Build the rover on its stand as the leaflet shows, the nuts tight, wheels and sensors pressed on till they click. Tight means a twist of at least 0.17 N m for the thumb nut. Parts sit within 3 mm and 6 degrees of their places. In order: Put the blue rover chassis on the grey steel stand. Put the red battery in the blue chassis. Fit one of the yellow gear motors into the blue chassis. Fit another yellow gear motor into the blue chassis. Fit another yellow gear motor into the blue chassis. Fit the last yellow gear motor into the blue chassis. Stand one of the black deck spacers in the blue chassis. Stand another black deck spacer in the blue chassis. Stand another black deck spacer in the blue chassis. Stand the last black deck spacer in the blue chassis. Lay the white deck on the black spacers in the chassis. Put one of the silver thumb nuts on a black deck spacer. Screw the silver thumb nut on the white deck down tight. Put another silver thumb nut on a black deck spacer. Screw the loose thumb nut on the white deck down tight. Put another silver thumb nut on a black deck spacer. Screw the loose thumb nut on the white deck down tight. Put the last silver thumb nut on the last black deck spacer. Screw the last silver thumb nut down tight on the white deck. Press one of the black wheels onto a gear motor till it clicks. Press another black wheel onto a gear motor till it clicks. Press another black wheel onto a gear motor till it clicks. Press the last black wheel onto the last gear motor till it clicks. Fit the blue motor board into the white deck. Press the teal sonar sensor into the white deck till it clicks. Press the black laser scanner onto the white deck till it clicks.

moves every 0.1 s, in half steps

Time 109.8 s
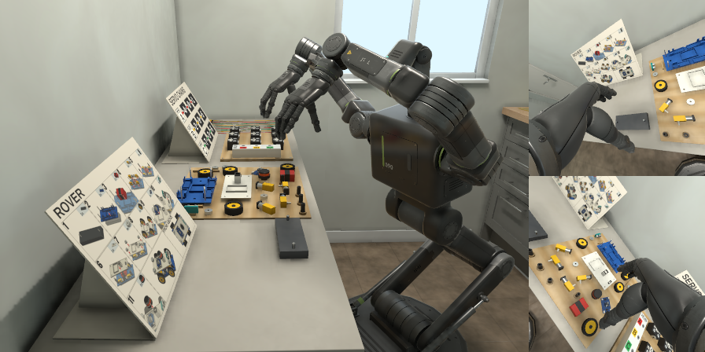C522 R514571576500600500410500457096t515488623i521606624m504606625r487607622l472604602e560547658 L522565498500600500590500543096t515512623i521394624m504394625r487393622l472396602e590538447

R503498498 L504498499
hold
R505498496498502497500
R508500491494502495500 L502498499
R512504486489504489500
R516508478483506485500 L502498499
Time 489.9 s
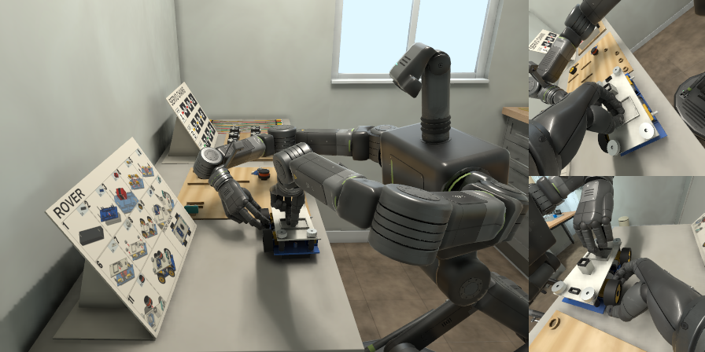C522 R499623487572569504506500400048t511513624i523575625m505575625r490543555l478542551e515591563 L517614465500600501507501400000t516458623i523447624m506446624r491459564l479461558e552563371

R521506501
R513504500
R504502499e494496489
R497500500
R492498499
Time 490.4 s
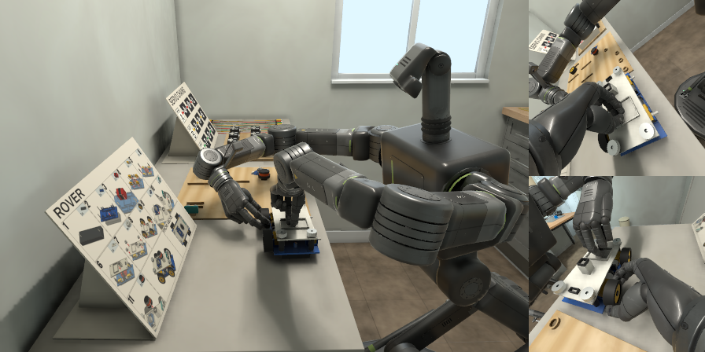C522 R498623487573568505507500400048t513512624i523575625m506575625r490543555l478542551e515590562 L517614465500600501507501400000t515458623i523447624m506446624r491459564l479461558e552563371

R492498499t505542488m500479493
R490500500
hold
Rt501541488
hold
hold
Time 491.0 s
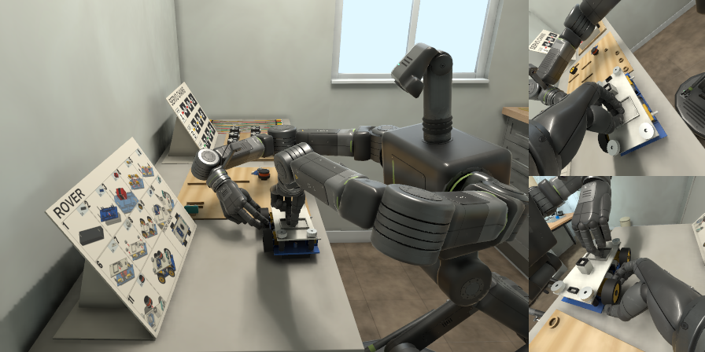C522 R498623487573568505507500400048t515512624i524576625m507575626r490543555l478542551e514590560 L517614465499600501507501400000t515458623i523447624m506446624r491459564l479461558e552564371

R497500500t500522497i499490499m500489497
R500498500t501500500i500499500m500499500
Rt500499500i500501500m500501500
Rt500499500i500502500m500501500
Rt500499500i500502500m500502500
Rt500498500i500502500m500502500
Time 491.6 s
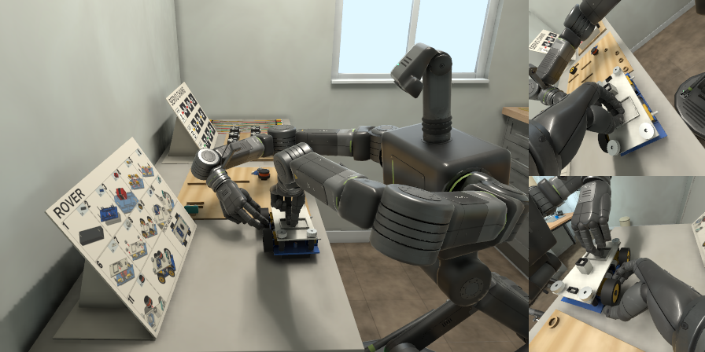C522 R497623487573568505507500400053t515509624i524578625m507577626r490543555l478542551e514590560 L517614465500600501507501400000t515458623i523447624m506446624r491459564l479461558e552564371

Rt500495499i500508500m500509499r500499504l500499503
Rt500494499i500510500m500511499
Rt500496500i500507500m500508500r500498507l501498506
Rt500499501r500499504
Rt500501501l500500503
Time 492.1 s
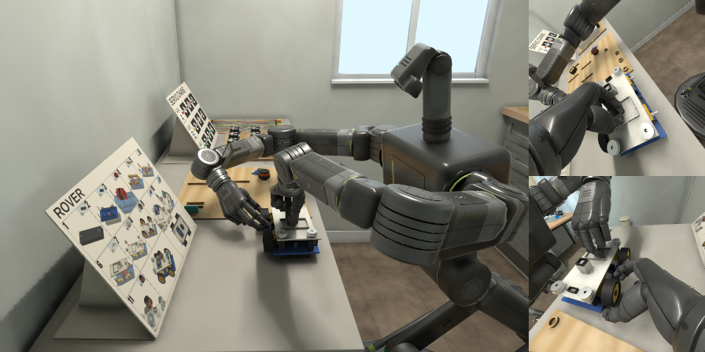C522 R497623487573568505507500400069t515503624i524588625m507589626r490541562l479540557e514590560 L517614465500600501507501400000t515458623i523447624m506446624r491459564l479461558e552563371

Rr500500502l500500502
Rt500501500l500500502
R497484500r500500502 L502508496
R492458499r500500502 L502490496
R488432497 L502468496
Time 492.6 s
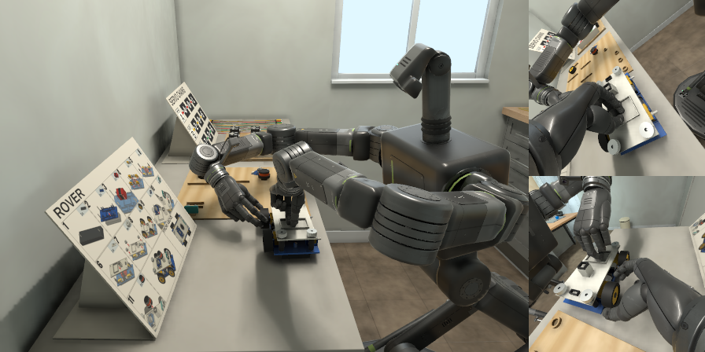C522 R496618487573568505507500400068t515505625i524588625m507589626r490540565l479540559e514589560 L517613464500600500507500400001t515461624i524445625m506444625r491459564l479461558e552563372

R493420498 L503444498e506472505
R499432498 L504432499t500502501i500499500m500499500r499501502l500500501
R503462500 L504432502i500499500
L503450500r500500501l500500501
L500472500
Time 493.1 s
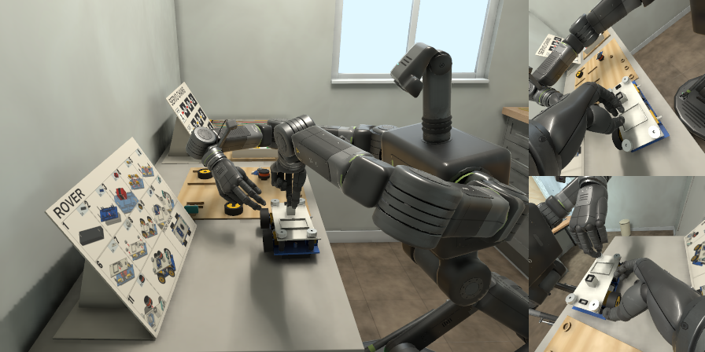C522 R495607487573568505507500400068t515505625i524588625m507589626r490540566l479540559e514584558 L517599464500600500507500400005t515463625i524444625m506443625r490460566l479461559e553557373

hold
hold
R503498500
hold
hold
B499497500
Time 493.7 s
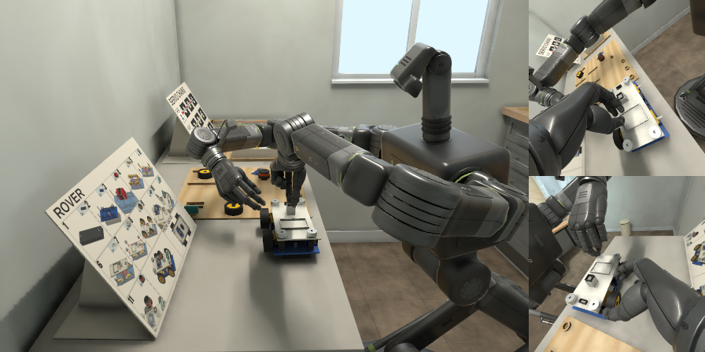C522 R495608487573568505507500400068t515505625i524588625m507589626r490540566l479540559e514584558 L517599465500600500507500400005t515463625i524444625m506443625r490460566l479461559e553557373

B496488500
B491476500
B486464500
B481453499
B479445499
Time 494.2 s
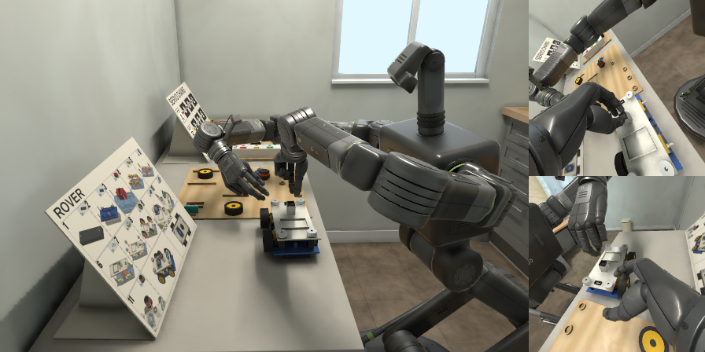C522 R498607501573568506507500400068t515505625i524588625m507589626r490540566l479540559e516584574 L520599479500600500507500400005t515463625i524444625m506443625r490460566l479461559e555557388

B477441499
B477441499
B478443499
B480448500
B483456500
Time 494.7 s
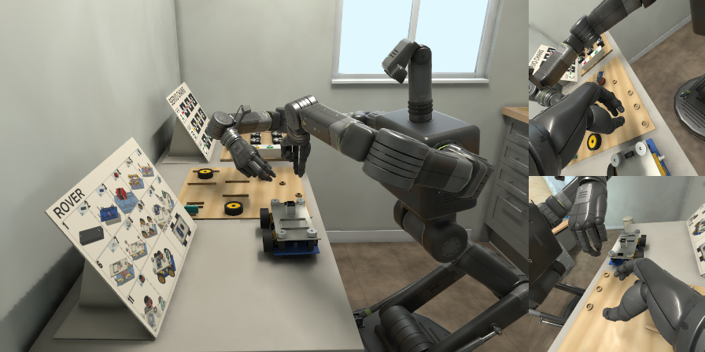C522 R503608537573568505507500400068t515505625i524588625m507589626r490540566l479540559e522584606 L526599515500600499507499400005t515463625i524444625m506443625r490460566l479461559e561557420

B487466499
B492477499
hold
hold
hold
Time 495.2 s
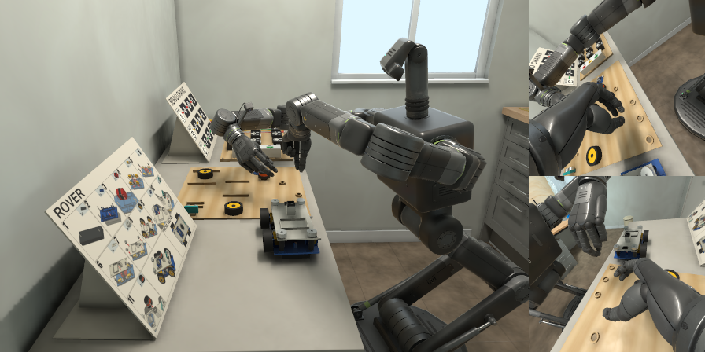C522 R504608544573568505507500400068t515505625i524588625m507589626r490540566l479540559e523584616 L526599522500600500506500400005t515463625i524444625m506443625r490460566l479461559e562557430

hold
hold
hold
hold
hold
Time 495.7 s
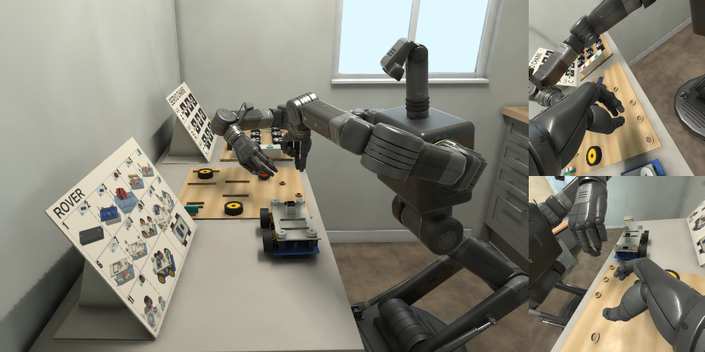C522 R505608545573568505507500400068t515505625i524588625m507589626r490540566l479540559e523584616 L527599523500600500506500400005t515463625i524444625m506443625r490460566l479461559e562557431

hold
hold
hold
R476492521500520500500
R446490542500540500500
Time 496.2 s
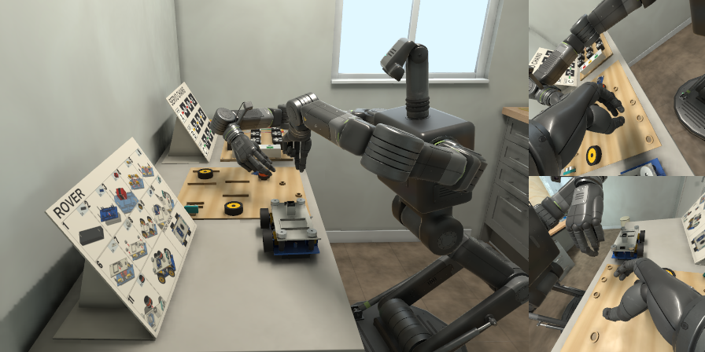C522 R501607547573568499499500400068t515505625i524588625m507589626r490540566l479540559e524584617 L527599522500600500506500400005t515463625i524444625m506443625r490460566l479461559e562557431

R420494564500562503500
R411504571500572503500
R408510574501578502500e542500574
R411512571501580502500e545498571
R417512566501580502500e547498567
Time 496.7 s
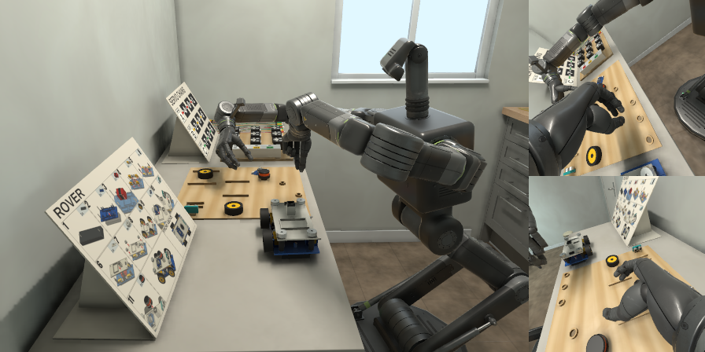C522 R479609563558569457440500420068t515505625i524588625m507589626r490540566l479540559e533584634 L527599523500600500506500400005t515463625i524444625m506443625r490460566l479461559e562557430

R419516565502582503500e550500565
R419518562502582503500e544500554
R418520563502582503500e540498545
R415522563501580502500e533492533
R415526563501578502500
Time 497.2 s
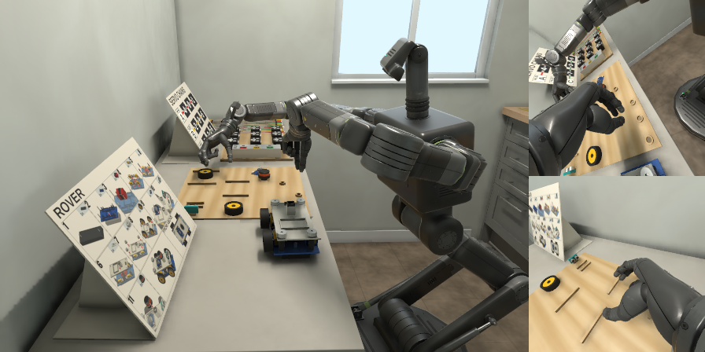C522 R456615578517570431403500477068t515505625i524588625m507589626r490540566l479540559e543583647 L527599523500600500506500400005t515463625i524444625m506443625r490460566l479461559e562557430

R426528555501566502500
R442526540501552502500
R469518522501530502500
hold
R500498497
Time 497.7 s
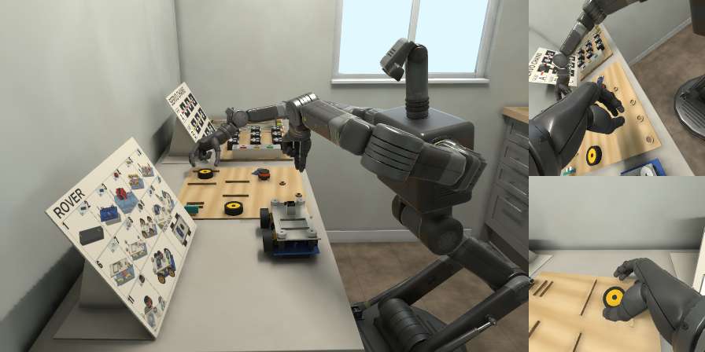C522 R445619586495570429400500507068t515505625i524588625m507589626r490540566l479540559e545582648 L527599523500600500506500400005t515463625i524444625m506443625r490460566l479461559e562557430

hold
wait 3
R505496496
hold
hold
hold
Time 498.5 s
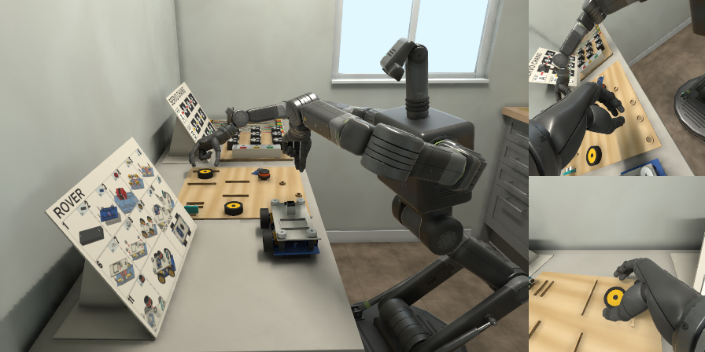C522 R445619586495571429400500507068t515505625i524588625m507589626r490540566l479540559e545582648 L527599523500600500506500400005t515463625i524444625m506443625r490460566l479461559e562557430

R503518498502502499500
R505536496t500502500i500497500m499497500
R505544496t500504500i500495500m499495500
R503532498t500504500i500495500m500495500
R502518499t500504500i500495500m500495500
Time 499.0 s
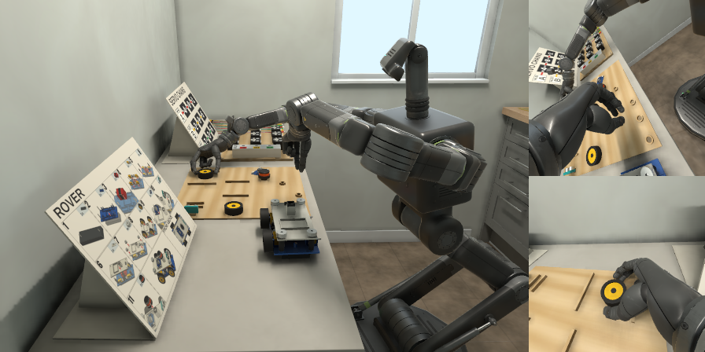C522 R445627585495571430400500508060t515509625i524583625m506584626r490540566l479540559e544584648 L527599523500600500506500400005t515463625i524444625m506443625r490460566l479461559e562557430

R503504498500500500500t500504500i500495500m500494500
R503500498t500504500i500495500
Rt500504500i500495500m500494500
Rt500504500i499500500m500494500
Rt500499500m500494500
Rt500507500i499496500m499496499
Rt501523496i499488498m499489496r500500498l500500498
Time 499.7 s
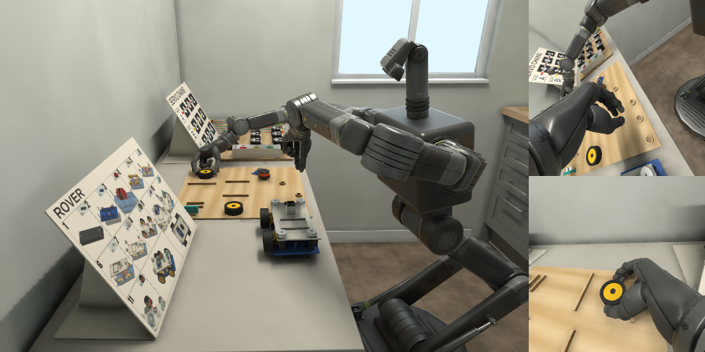C522 R445627585494571430400500508052t515511625i523579625m507578626r490540566l479540559e544585648 L527599523500600500506500400005t515463625i524444625m506443625r490460566l479461559e562557430

Rt502538490i499481496m499483494r500500497
R503496498t503540489i499480496m499481494l501500497
R503484498t503541488i498478496m499479494r500500497
R503470498i498478495r500500497l501501498
R502470499l500500498
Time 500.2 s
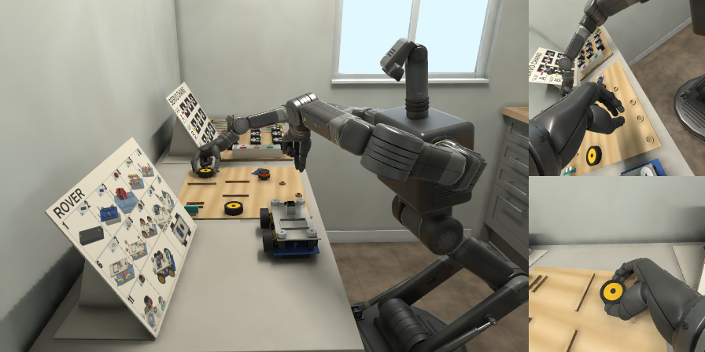C522 R445625585495571430400501508048t515514625i524577626m507577625r491540561l479540556e544584648 L527599523500600500506500400005t515463625i524444625m506443625r490460566l479461559e562557430

Rr500500497l500500498
hold
Rt504541487r499501497l500501498
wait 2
Rr500501499l500501498
hold
R503494498
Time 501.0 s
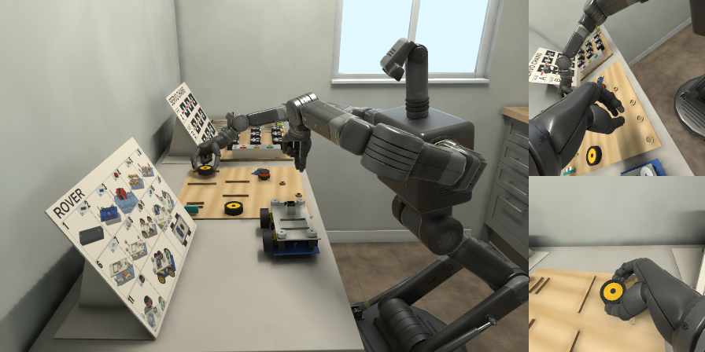C522 R445624585495571430400501508048t515514624i524577626m507577625r490542557l478542551e544583648 L527599523500600500506500400005t515463625i524444625m506443625r490460566l479461559e562557430

Rt505541488r500501499
hold
R503498500
hold
R521492494503496500500e508488507 L500494480
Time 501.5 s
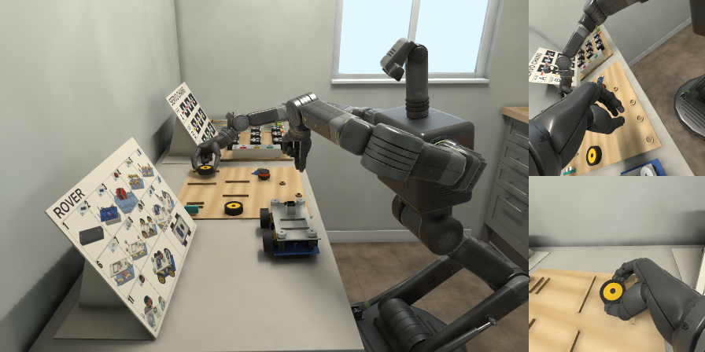C522 R445624585495571430400501508048t516514625i524577626m507577625r490543556l478542551e545583648 L527599523500600500506500400005t515463625i524444625m506443625r490460566l479461559e562557430

R558484483511490501500 L495486448
R593478466520482503500 L490484409
R612474449524476504500 L487490379e549524439
R620476436528472506500 L482502362e557530436
R619478426529470508500 L480508359e557528443
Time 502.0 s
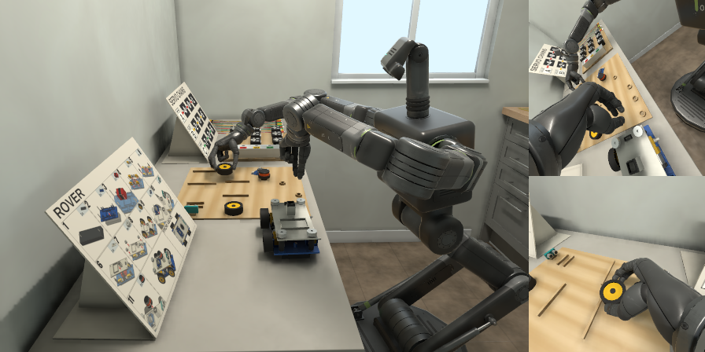C522 R466619577502581441400497492048t516514625i524577626m507577625r490543556l478542551e553577655 L523597500500600500507500400005t515463625i524443625m506443625r490460566l479461559e572562418

R615486424530470510500 L481518361500498500500
R611482417530468512500 L482518362
R611484412531466514500 L485524375
R610482407532464518500 L488530396e529524478
R605486404530464520500e456458456 L492538431e517516487
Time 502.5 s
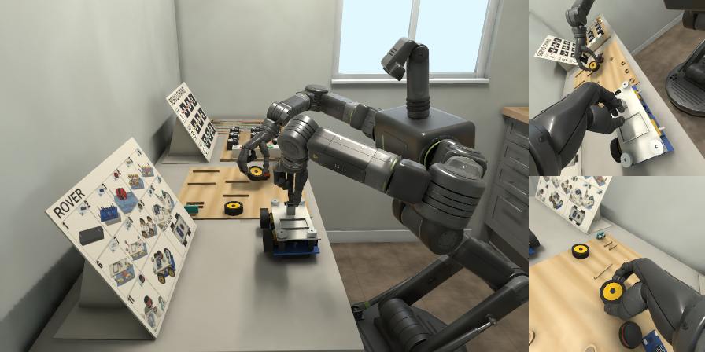C522 R492617559505593463406492468048t516514625i524577626m507577625r490543556l478542551e551572653 L519602471500600501508501400005t515463625i524444625m506443625r490460566l479461559e583570408

R600486400530462522500 L497546467
R597488397528462524500 L500546493
R597488393528464526500 L501542502
R594492392524466527500e433442380 L502532503
R593492391521466527500e440438367 L503524500
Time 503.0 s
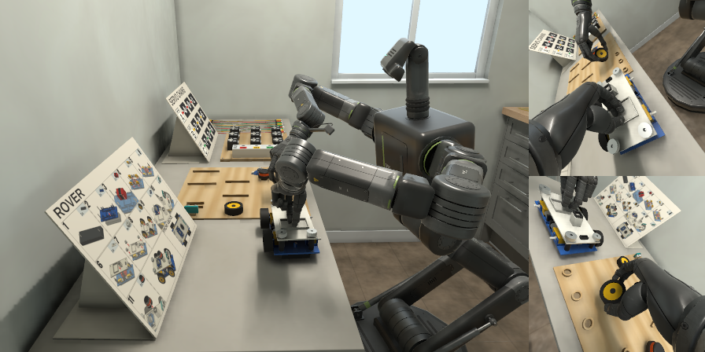C522 R517614532490599489425486435048t516514625i524577626m507577625r490543556l478542551e536559632 L518613464500600500507500400002t515461624i524443625m506443625r490460566l479461559e585574407

R594494392519466528500e452438353 L503518500t500503500
R595496394516466528500e466446342
R596498396513466530500e483450337 Lt500505501
R596498398512466531500 Lm501500500
R597500400510466533500 Lt500505502i500499501
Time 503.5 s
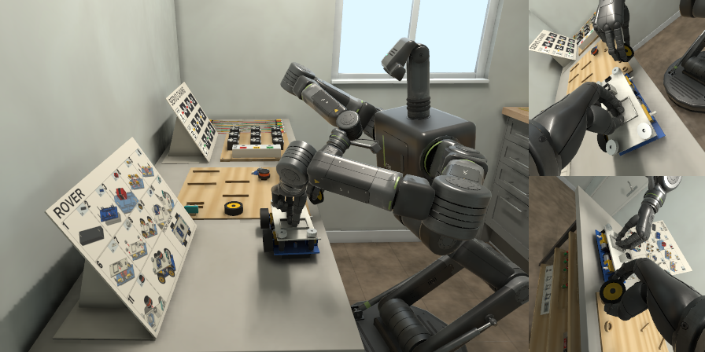C522 R540613506467594497452480415048t516514625i524577626m507577625r490543556l478542551e528545592 L518614464499600501507501400002t515461623i524444625m506444625r490460566l479461559e585575407

R594504400508466534500 Lt500506502i500498501m501499501
R584508392507464535500e525520342
R563514386504464538500e509566361 Lt500507502m500499500
R529522384501464537500e491608396 Li501498501e502502499
R483530389498468534500e476624443 Lt500508502m499499500
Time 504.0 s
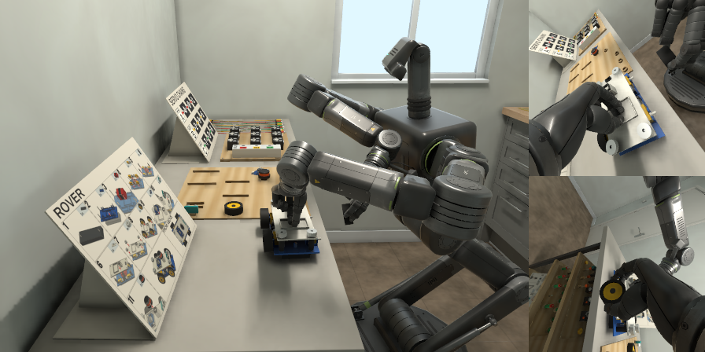C522 R556615481444582490483477404048t516514625i524577626m507577625r490543556l478542551e532554556 L518614464499600501507501400002t515460624i523444625m507443625r490460566l479461559e585574407

R441534407498472530500e464630490 Lt500509502i501498501
R415534432496476524500e463624524 Lt500509502i501497501
R424528460497484515500e468594534 Lt500510502m500501500
R456516486499492508500e483550523 Li501496501
R486504498 Lt499510502
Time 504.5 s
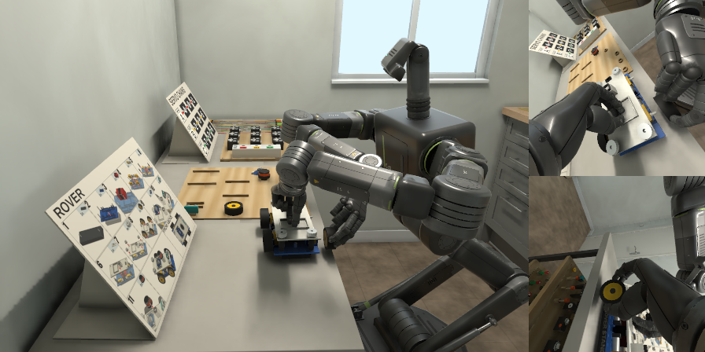C522 R542623461431569477507474404048t516514625i524577626m507577625r490543556l478542551e525578557 L518614465499600501507501400002t515461624i524445625m506443625r490460566l479461559e585574407

R497498502
Lt499511503i501495501
Lm500499500
Lt499512503
R500500503 Lt499513503
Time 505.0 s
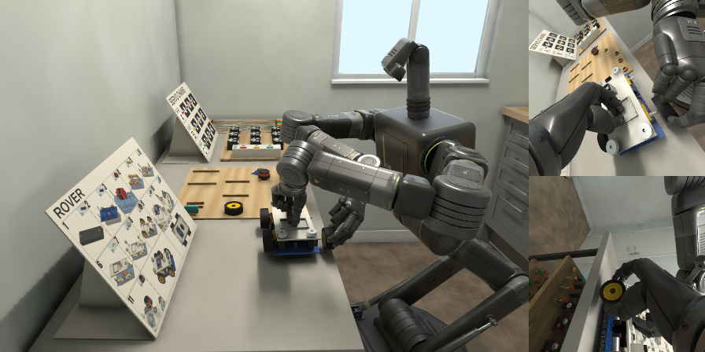C522 R541623461431569477507474404048t516514625i524577626m507577625r490543556l478542551e525579557 L518614464499600501508501400003t515461624i524443625m506443625r490460566l479461559e585574407

R499500506
Lt499514503
Li500497502
Rt503541487m499481494 Lt499515503
hold
R500498500 Li500496501
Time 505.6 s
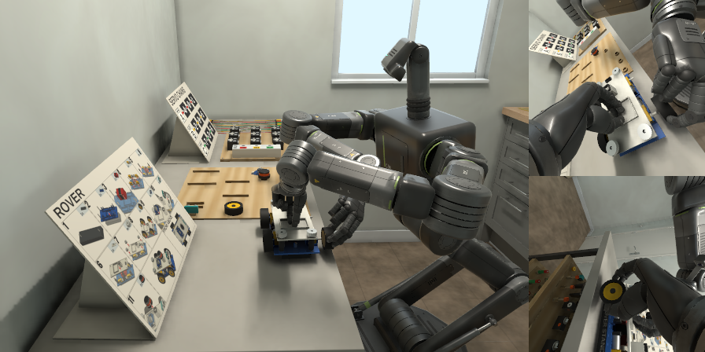C522 R541623462431569477507474404048t516514625i524577626m507577625r490543556l478542551e525579558 L518613465499600501507501400004t515462624i524444626m506443625r490460566l479461559e585574407

R498498497500500503500 Lt499515502
R494496495499502506500e502514496
R494496495e500524497
Re498526501 Lt500515503i501496501
R494498499e498524504 Lt500515503
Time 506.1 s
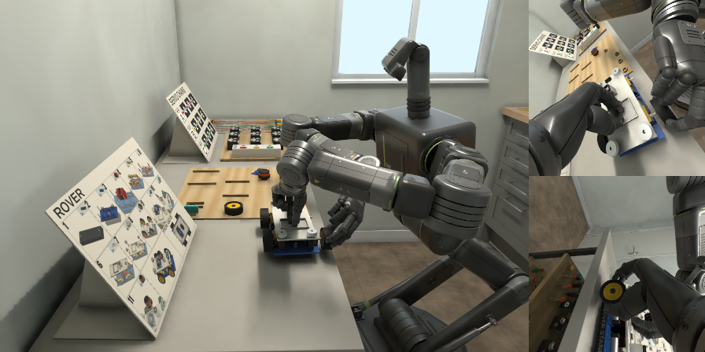C522 R540623461429567477507474404048t516514625i524577626m507577625r490543556l478542551e525582557 L518613465499600501507501400004t514463624i523444625m506443625r490460566l479461559e585574407

R493496500498500501500e498522507 L501516494i501495501
R491498502e498524507
R493500500e498524507 Lt500516503
R490500500e498524507 Li501496501
R489498499e498522507
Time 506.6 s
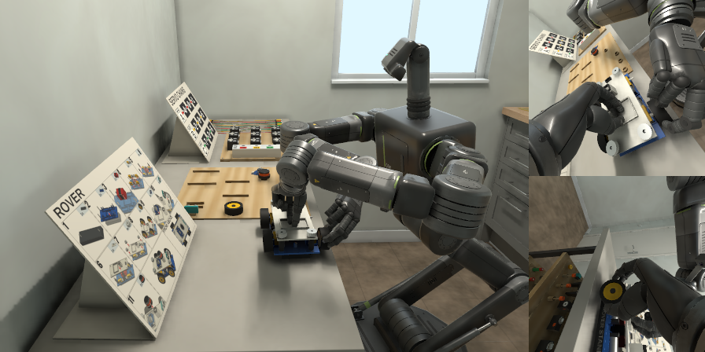C522 R538623461429567477507474404048t516514625i524577626m507577625r490543556l478542551e524588559 L518614465499600501507501400004t515462624i523443625m506443625r490460566l479461559e585574407

R493498500e499516506 Lt500517503
hold
R498498501
hold
Lt500518503
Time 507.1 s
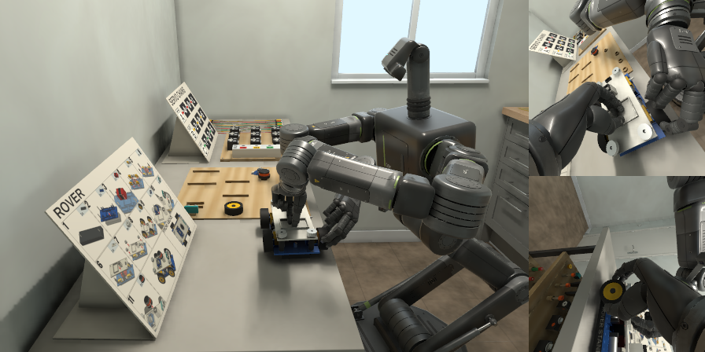C522 R537622461429566477507474404048t516514624i524577626m507577625r490543556l478542551e524590560 L518614465499600501507501400004t515462624i524443625m506443625r490460566l479461559e585574407

hold
R496498501 Li501497501
R490500500e498512507
R486502501e499520508 Lt500519503
R483504501e499524508
R478504501e499520508
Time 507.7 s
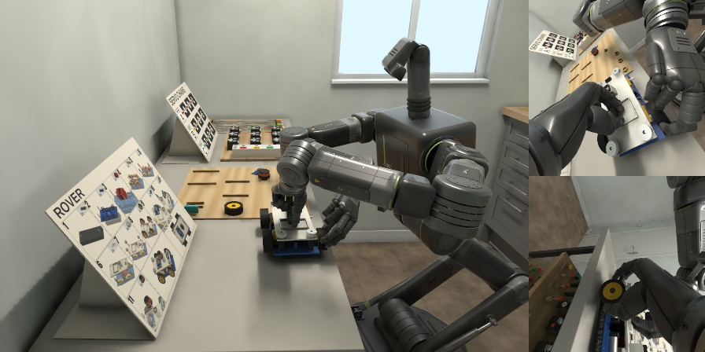C522 R537623461429567476508474404048t517514624i524577626m507577625r490543556l478542551e524593561 L518613465499600501507501400005t514463624i524443625m506443625r490460566l479461559e585574407

R476504501i497477494e499514508
R473504501
R472506499
Ri498479495m498480494
R473506501 Lt503517503i501498501
